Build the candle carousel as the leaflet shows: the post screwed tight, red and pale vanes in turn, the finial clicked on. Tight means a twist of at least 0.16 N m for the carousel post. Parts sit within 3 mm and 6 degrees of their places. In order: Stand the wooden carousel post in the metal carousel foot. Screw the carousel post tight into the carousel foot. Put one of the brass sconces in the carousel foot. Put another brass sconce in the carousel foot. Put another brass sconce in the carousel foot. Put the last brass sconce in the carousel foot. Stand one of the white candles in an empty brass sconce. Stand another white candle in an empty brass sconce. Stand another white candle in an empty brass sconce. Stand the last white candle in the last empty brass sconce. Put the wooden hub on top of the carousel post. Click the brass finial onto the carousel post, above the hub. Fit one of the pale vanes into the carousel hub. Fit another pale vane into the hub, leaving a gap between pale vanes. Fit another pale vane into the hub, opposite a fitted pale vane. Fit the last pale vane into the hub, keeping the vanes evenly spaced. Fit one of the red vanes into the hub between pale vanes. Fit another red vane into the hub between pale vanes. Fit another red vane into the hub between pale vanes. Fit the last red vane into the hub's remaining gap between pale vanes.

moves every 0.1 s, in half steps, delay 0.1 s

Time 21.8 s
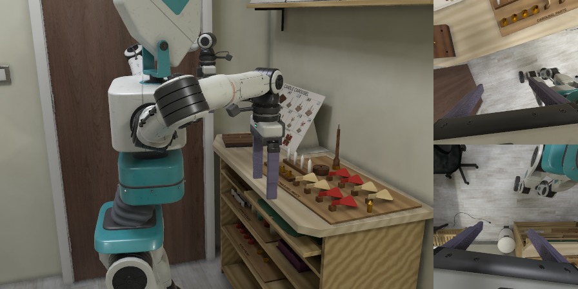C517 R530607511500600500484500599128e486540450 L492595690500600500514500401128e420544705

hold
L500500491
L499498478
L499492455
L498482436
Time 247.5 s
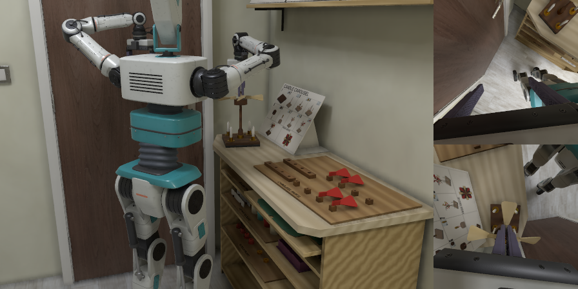C517 R529599780500600503400500500005e555546710 L411576780500600501583500444128e342520753

R500508500
R500512500
R502510499
R503506501
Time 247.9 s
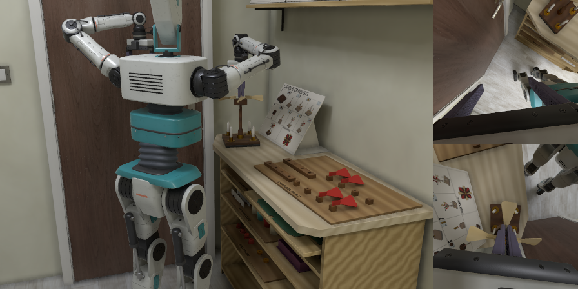C517 R529601781500600503400500500005e555546710 L411576780500600501583500444128e342520753

hold
hold
hold
R500508500500498500500
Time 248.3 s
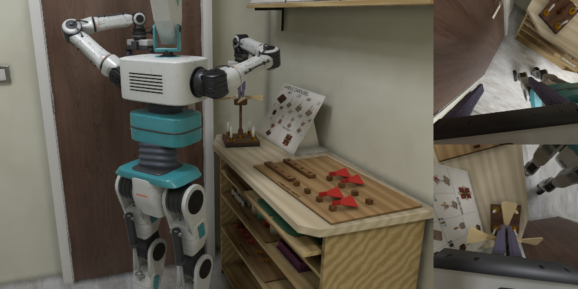C517 R529601781500600503400500500005e555547710 L411576780500600501583500444128e342520753

R500512500500494500500
R501510502500494500500
R501506502e498496501
R500504500500498500500
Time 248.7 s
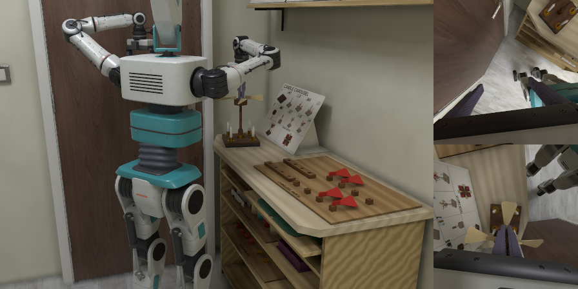C517 R529603781500600502400500497005e555548710 L411576780500600501583500444128e342520753

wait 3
R501502502500500500514
R501502502500500500505
hold
hold
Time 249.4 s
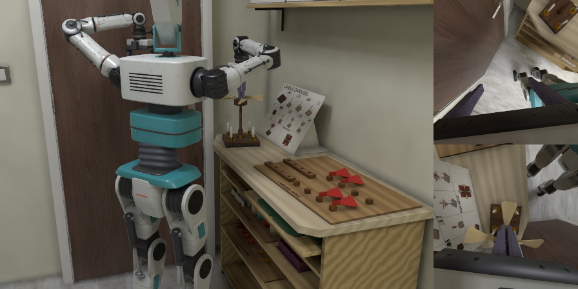C517 R529603780500600503400500496005e555547710 L411576780500600501583500444128e342520753

hold
hold
hold
hold
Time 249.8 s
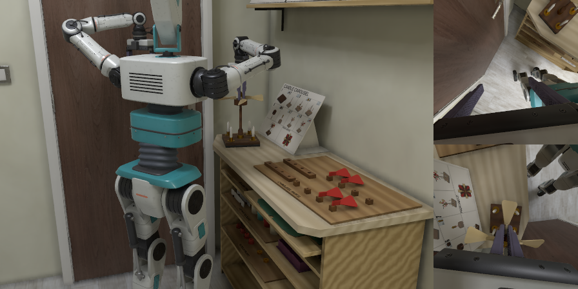C517 R529603781500600503400500496009e555547710 L411576781500600501583500444128e342520753

hold
R500484500
R500466500
R502446492500502500500
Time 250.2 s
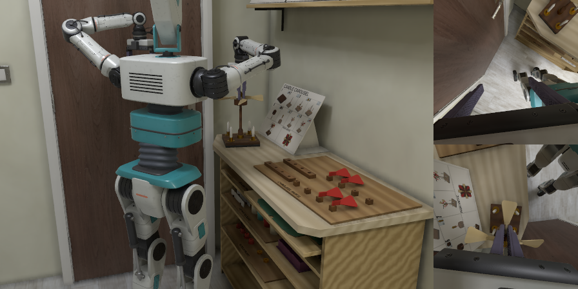C517 R529601781500600503400500496009e554545710 L411576781500600501583500444128e342520753

R509434479500506500511
R526440459500520500500
R539458441498536501500
R550484424498558501500
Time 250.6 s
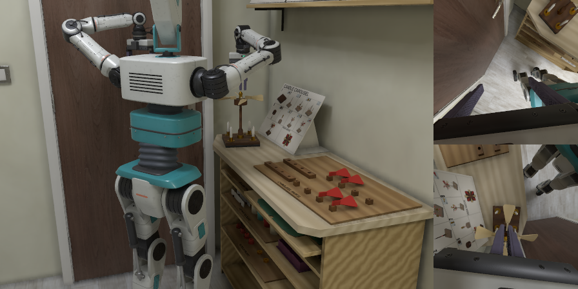C517 R532590776500600503400500503016e556541706 L411576781500600501583500444128e342520753

R555508412498578501500
R554526410498588501500e552508409
R552538414498590501500e544510411
R549544417496590502500e535516416
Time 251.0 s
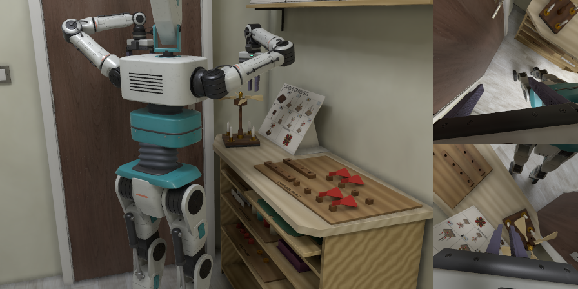C517 R543590758501600503416499555020e567541689 L411575780500600501583500444128e342520753

R547548423496590502500
R549552422496590502500
R549554417498590501500
R547552418498590501500
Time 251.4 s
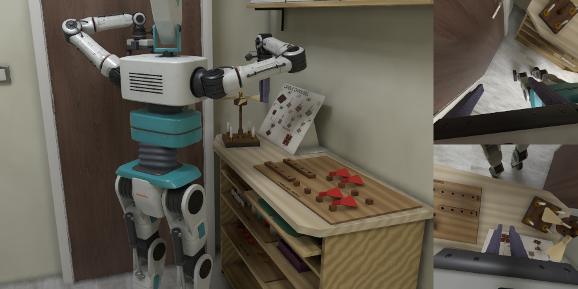C517 R556602739501600500479500598020e576548664 L411576781500600501583500444128e342520753

R546550421496590502500
R549550422496590500500e501526420
R550550419496588500500e494524417
R549546417497588499500
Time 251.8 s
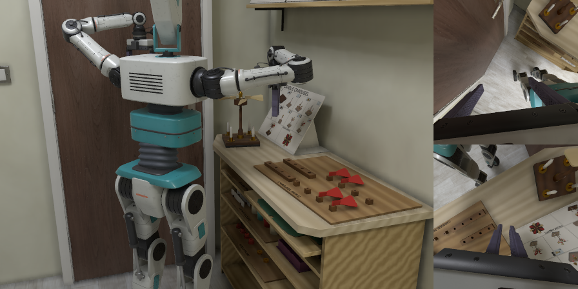C517 R567613722500600498546502589020e576554646 L411576781500600501583500444128e342520753

R549542417497590499500
R546542417496590500500
R548542416496590500500
R551542416496590500500
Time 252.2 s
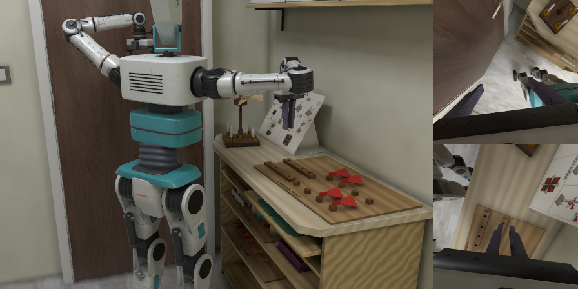C517 R577622706498600497588503547020e573560632 L411576780500600501583500444128e342520753

R552542418496590500500
R554538417495588498500
R553534416495588498500
R553530416495590498500
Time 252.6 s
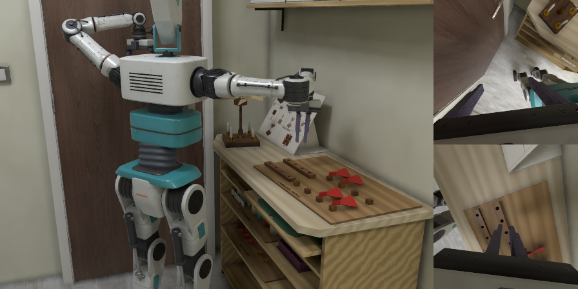C517 R589631687495600496598504480020e567565618 L411576781500600501583500444128e342520753

R555528416495588498500e470514464
R556526414495586498500e473516467
R553524413496580497500e476514472
R549526417496558497500
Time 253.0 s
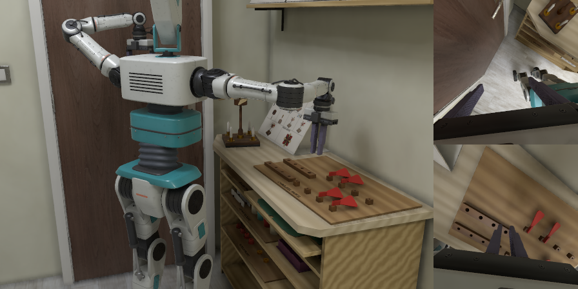C517 R602637668493600497563502423020e561568610 L411576781500600501583500444128e342520753

R542524430497536499500
R529522453497518499500
R517518473
R508510489499500498500
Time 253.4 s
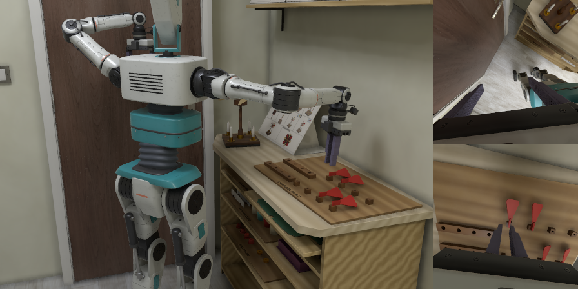C517 R611643653492600497535500406020e558569606 L411576780500600501583500444128e342520753

R501504497
hold
hold
R503506501
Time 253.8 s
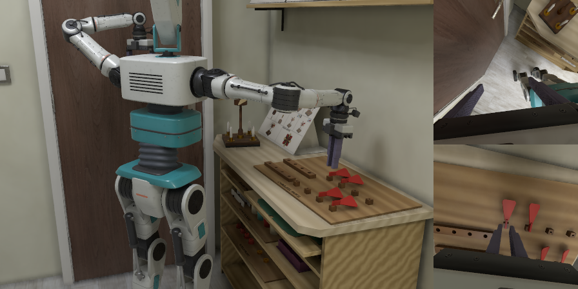C517 R611644651493600497535500406020e557569606 L411576781500600501583500444128e342520753

R504512500
R503520501502500499500
R501526502
R500524500
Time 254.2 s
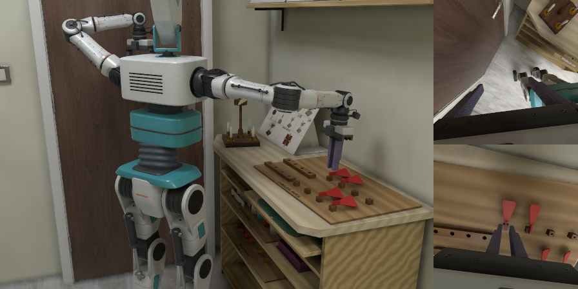C517 R612647651493600497535500406020e558568606 L411576781500600501583500444128e342520753

R498518501
R500510500
R500506500
hold
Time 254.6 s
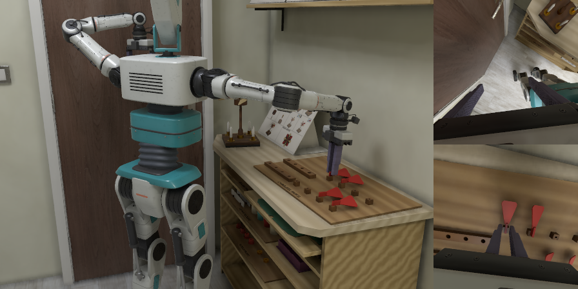C517 R612651651493600498535500406020e558568607 L411576781500600501583500444128e342520753

hold
R500500500501500502480
hold
R500500500500500500500
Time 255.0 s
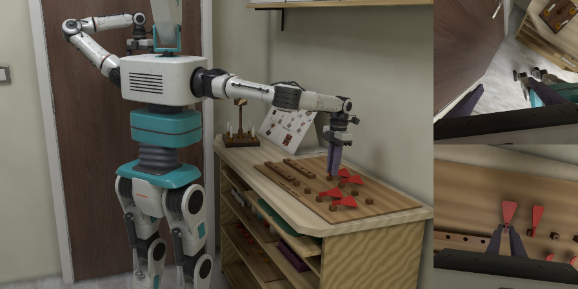C517 R612651651492600498535501406020e558568607 L411576781500600501583500444128e342520753

hold
hold
hold
hold
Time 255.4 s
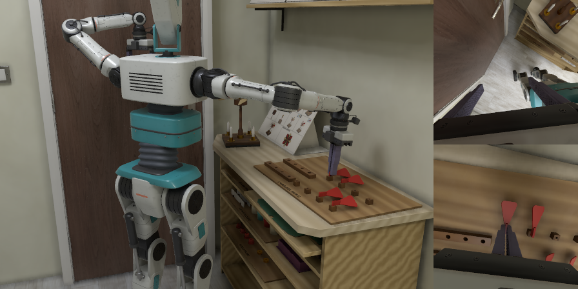C517 R612651651492600498535501406005e558568607 L411576781500600501583500444128e342520753

hold
R503482501
R503464501
R502452504
R498446513e497506499
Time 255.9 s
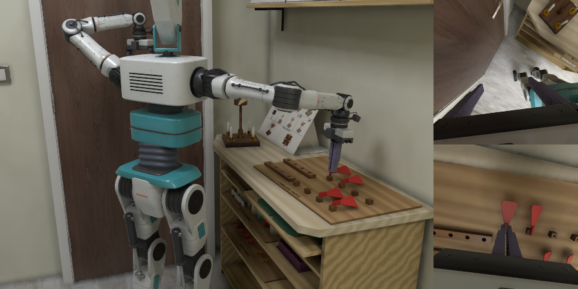C517 R612647651493600498535501406005e558568607 L411576781500600501583500444128e342520753

R483442541
R467442570500498500500
R453444591500494500500
R444444604500490500500
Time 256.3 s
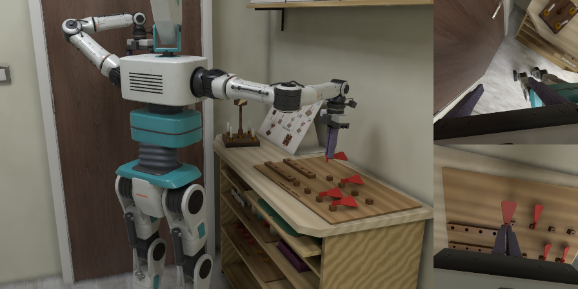C517 R607633662494600498536501407005e560568609 L411576780500600501583500444128e342520753

R442446612500488500500
R443450619503488501500
R440452622503486501500
R438452621502486499500
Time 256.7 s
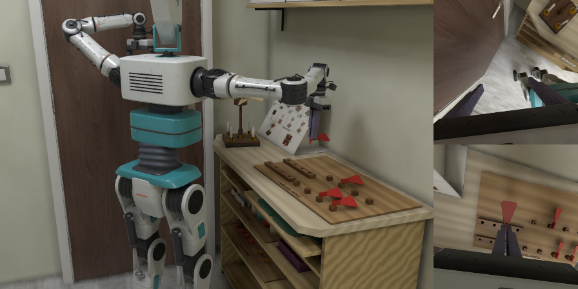C517 R596623684495600498543501410005e567564618 L411576780500600501583500444128e342520753

R438452619502488499500e536462590
R437452617502488499500e530456595
R440452618502486499500e523456603
R440458622502486499500e514458612
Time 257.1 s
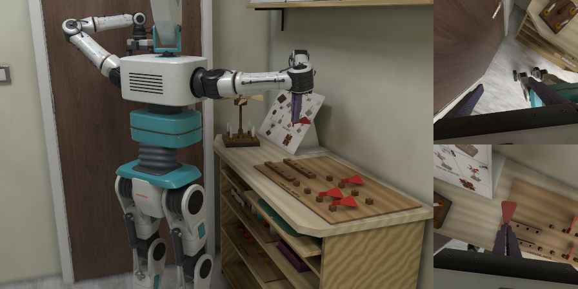C517 R582612711496600498552500415005e575556638 L411576780500600501583501444128e342520753

R440458622502488499500
R438456621504488498500
R438460621504488498500
R439464620504486498500
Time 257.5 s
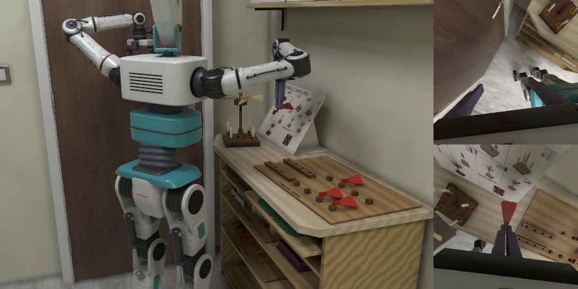C517 R567601741497600498562500421005e574545672 L411576781500600501583501444128e342520753

R440464622504486498500
R443464623504488498500
R441468624504488498500
R442474621503488496500
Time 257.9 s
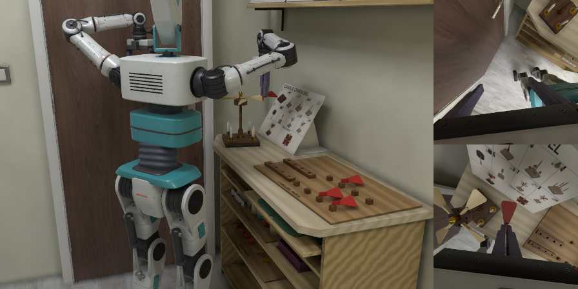C517 R555594764498600498568500427005e566541692 L411576781500600501583501444128e342520753

R450486606501490497500
R460498587
R476508558504498498500
R487512532
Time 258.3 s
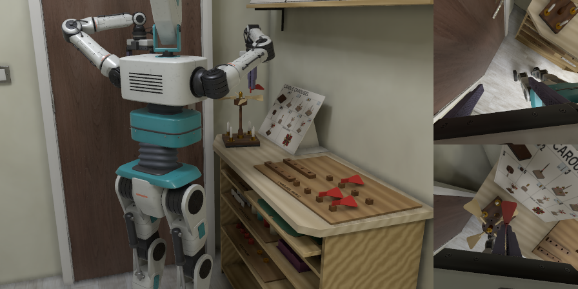C517 R542591788499600498573499432005e547540715 L411576781500600501583501444128e342520753

R498510513
hold
hold
hold
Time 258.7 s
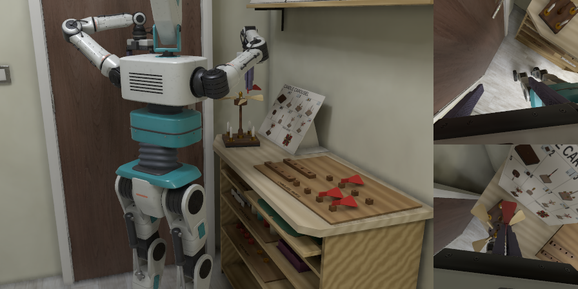C517 R541592792500600499573500432005e543541718 L411576780500600501583500444128e342520753

hold
hold
hold
R502500499
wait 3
R496502505
R493504508
R486506512
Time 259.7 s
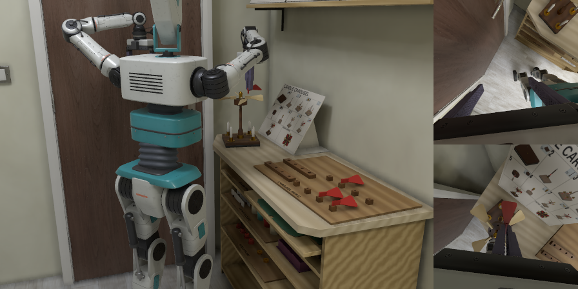C517 R541593792500600499573500432005e543541718 L411576780500600501583500444128e342520753

R482510514
R482516514
R486522512500498500500
R492520506
